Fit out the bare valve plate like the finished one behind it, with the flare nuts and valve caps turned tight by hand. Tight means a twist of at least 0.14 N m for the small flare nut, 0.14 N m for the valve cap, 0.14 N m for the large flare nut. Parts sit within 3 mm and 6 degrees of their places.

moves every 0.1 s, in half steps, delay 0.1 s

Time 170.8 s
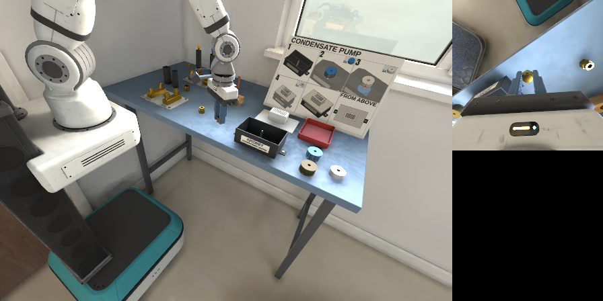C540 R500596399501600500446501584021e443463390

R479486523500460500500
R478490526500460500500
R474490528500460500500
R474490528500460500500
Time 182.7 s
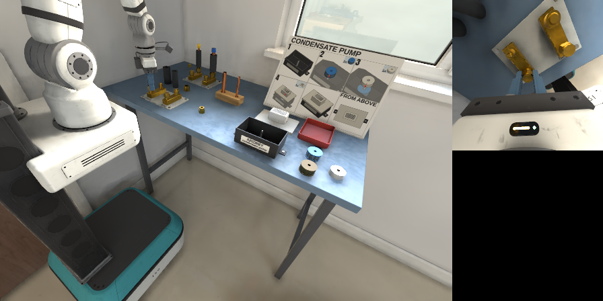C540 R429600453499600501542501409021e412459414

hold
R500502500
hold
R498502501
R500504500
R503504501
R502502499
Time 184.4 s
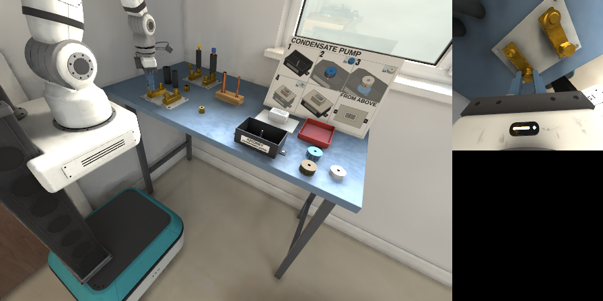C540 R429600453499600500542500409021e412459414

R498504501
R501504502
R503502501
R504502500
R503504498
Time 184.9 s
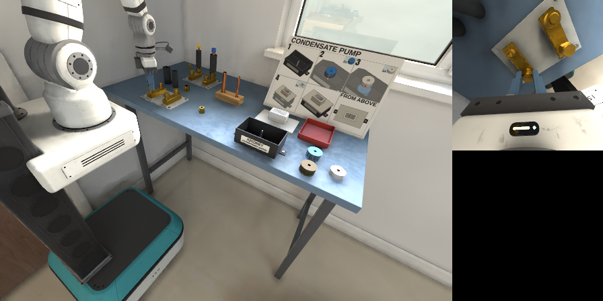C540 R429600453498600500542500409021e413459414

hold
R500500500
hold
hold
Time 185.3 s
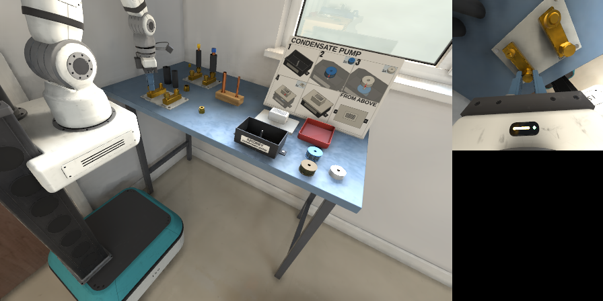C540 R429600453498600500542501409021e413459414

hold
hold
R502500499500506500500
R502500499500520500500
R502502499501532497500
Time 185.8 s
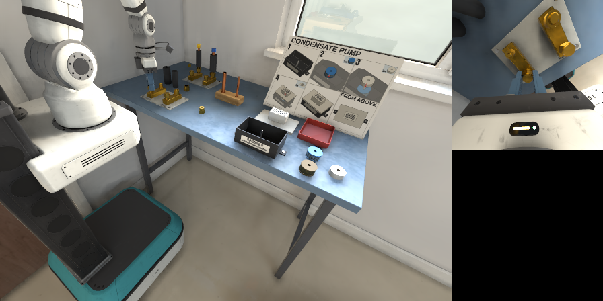C540 R429600453498600500540501408021e413459414

R502502499501536497500
R502502499499538498500
R502500499500538500500
R502500499500538500500
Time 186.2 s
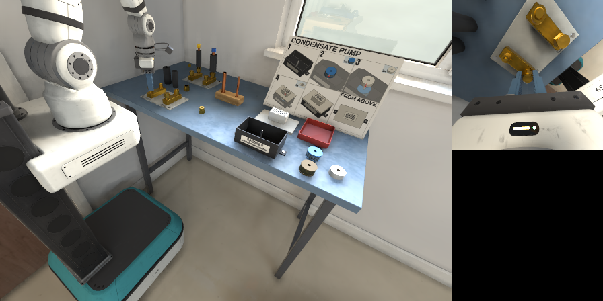C540 R429600453499600500515500401021e412459413

R502502499500538500500
R500502500500536500500
R500502500500536500500
R500500500500538500500
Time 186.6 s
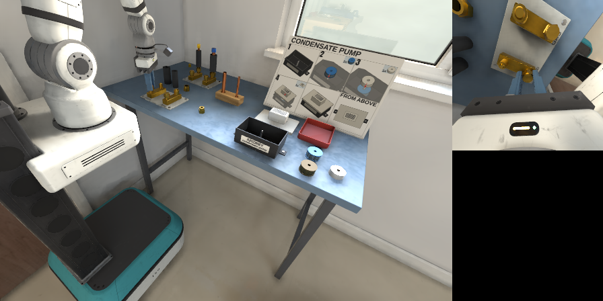C540 R429600453499600501486501401021e412459413

R500502500500538500500
R500502500500538500500
R500500500500536500500
R500500500500536500500
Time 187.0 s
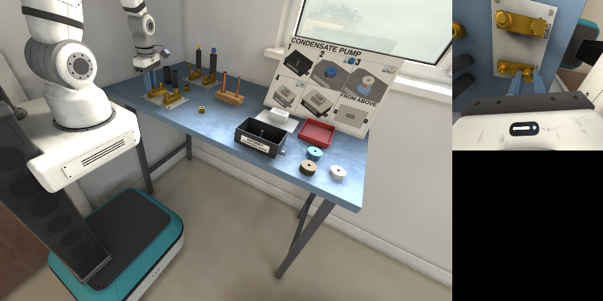C540 R429600453500600501464501407021e412459413

R501502502500536500500
R501502502500538500500
R501500502500538500500
R501500502500536500500
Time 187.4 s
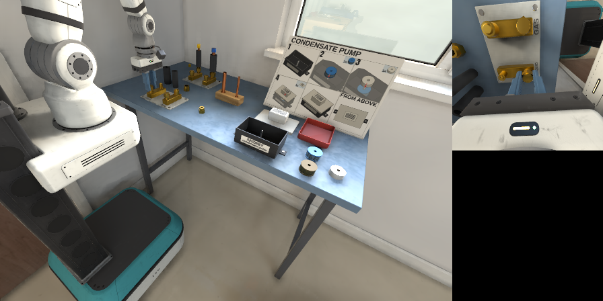C540 R428600453500600501441501420021e412459413

R501502502500536500500
R501502502500536500500
R501500502500536500500
R501500502500536500500
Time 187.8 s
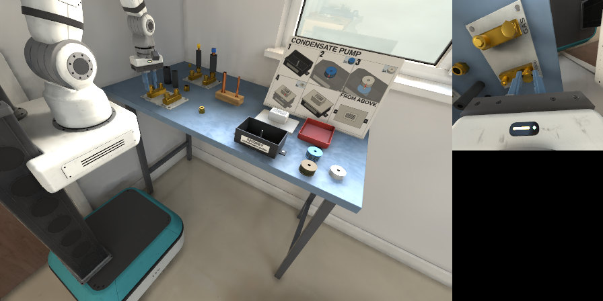C540 R428600453500600501422500437021e412459413

R501502502500538500500
R501502502500538500500
R501500502500536500500
R501500502500536500500
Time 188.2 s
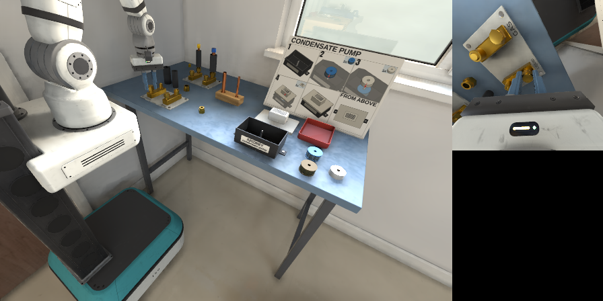C540 R428600453500600501408500460021e412459413

R501502502500536500500
R503502501500536500500
R503500501500536500500
R503500501500538500500
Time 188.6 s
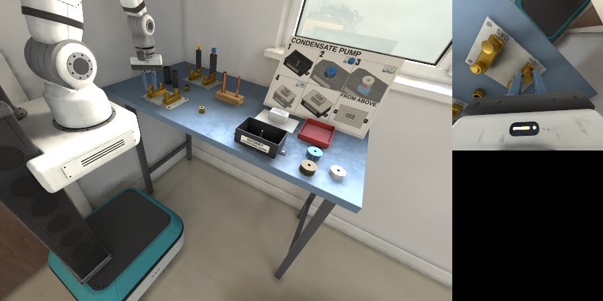C540 R428600453500600501401500484021e412459413

R503502501499538498500
R503502501499536498500
R503500501500536500500
R503500501500536500500
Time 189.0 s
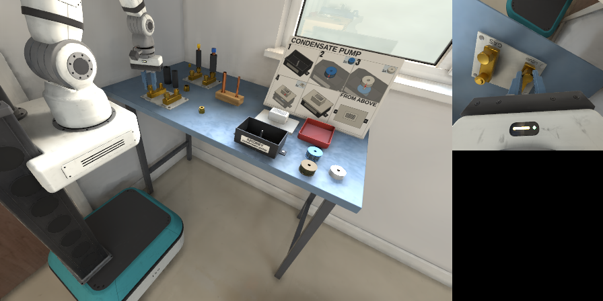C540 R428600453500600500401500514021e412459413

R503502501500538500500
R503502501500536500500
R503500501500536500500
R503500501499536498500
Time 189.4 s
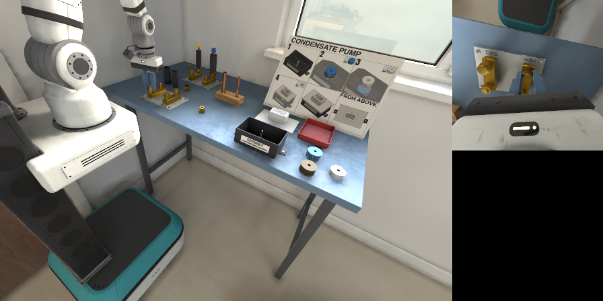C540 R428600454500600500407500536021e412459413

R503502501499538498500
R503502501500538500500
R503500501500536500500
R503500501499536498500
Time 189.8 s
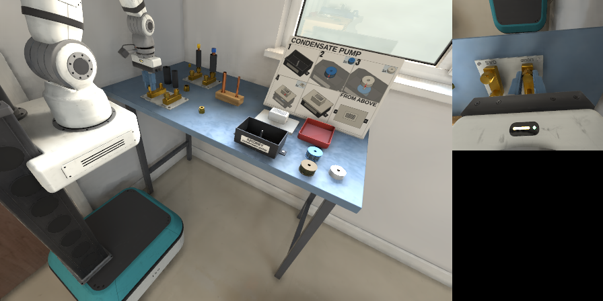C540 R428600454500600500419500559021e412459414

R503502501499536498500
R503502501502536499500
R503502501502536499500
R503500501500538500500
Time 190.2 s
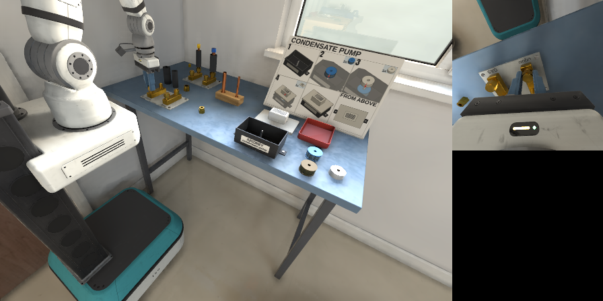C540 R428600454500600500437500578021e412459413

R503500501499538498500
R503500501499530498500
hold
R503500501500504500500
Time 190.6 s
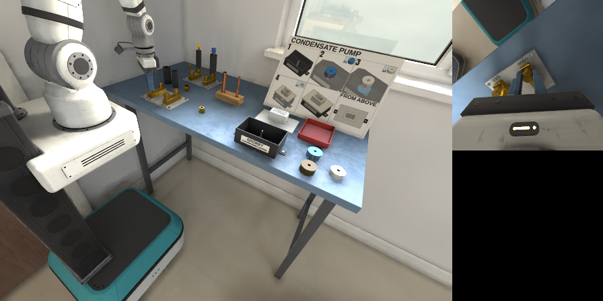C540 R428600454501600499457501590021e412459414

hold
hold
R503500501500508500500
R503502501500522500500
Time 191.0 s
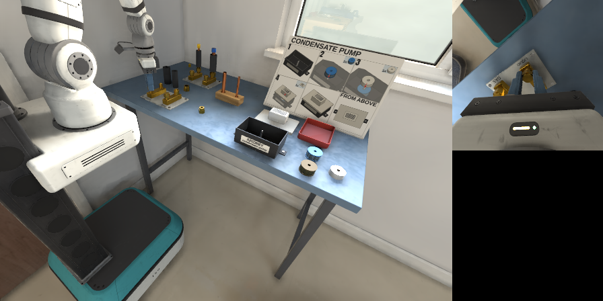C540 R428600454500600499457501590021e412459414

R503502501500534500500
R503502501500538500500
R503500501499538498500
R503500501499538498500
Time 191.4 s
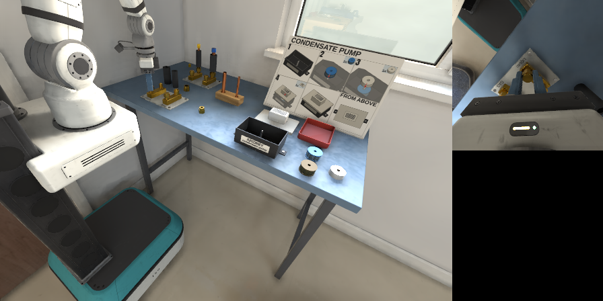C540 R429600454500600499479501598021e412459414

R503502501500540500500
R503502501500540500500
R503500501500540500500
R503500501499538498500
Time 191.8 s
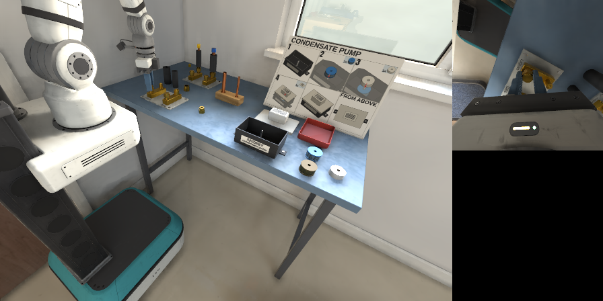C540 R429600454500600499511501599021e412459414

R503502501499538498500
R503502501502540499500
R503502501502540499500
R503500501500540500500
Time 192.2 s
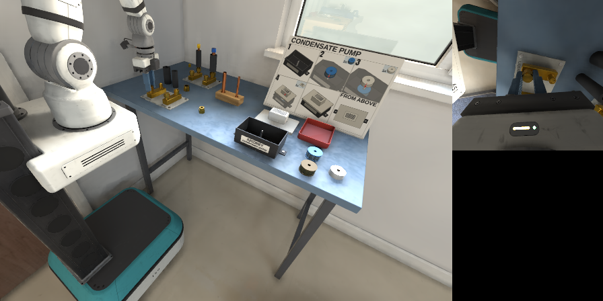C540 R429600454500600499538501593021e412459414

R503500501500538500500
R503502501499538498500
R503502501499538498500
R503500501500540500500
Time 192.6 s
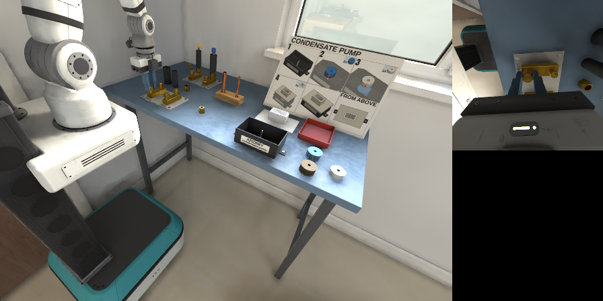C540 R429600454500600499561501579021e412459414

R503500501500540500500
R502502499500540500500
R502502499500540500500
R502502499499540498500
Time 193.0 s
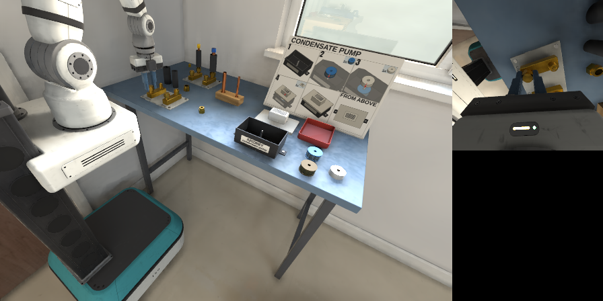C540 R429600454499600499579501561021e412459414

R502500499499538498500
R502500499500538500500
R502502499500538500500
R502502499500540500500
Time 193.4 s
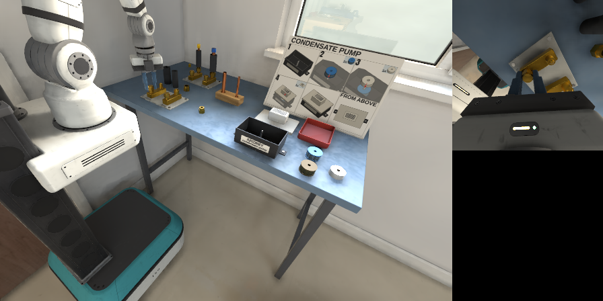C540 R429600454499600499593501537021e412459414

R502502499500540500500
R502502499500540500500
R502500499499538498500
R502500499499538498500
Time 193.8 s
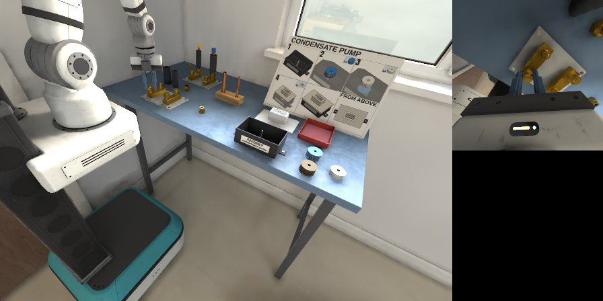C540 R429600454499600499600501510021e412459414

R502502499500532500500
R502502499500518500500
hold
hold
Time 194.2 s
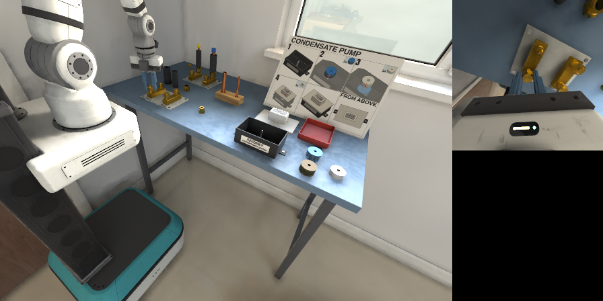C540 R429600453499600499600501492021e413459414

R500500500500500500500
hold
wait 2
R500500500500500500512
hold
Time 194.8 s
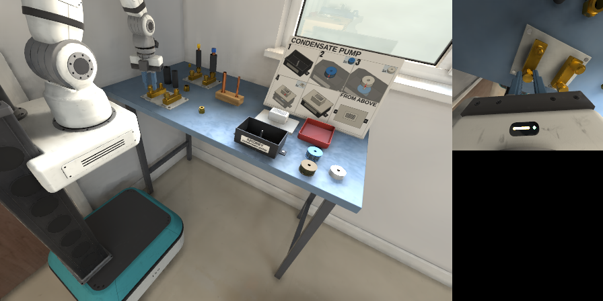C540 R429600453499600499600501492021e412459414

hold
hold
hold
hold
R502500499500458500500
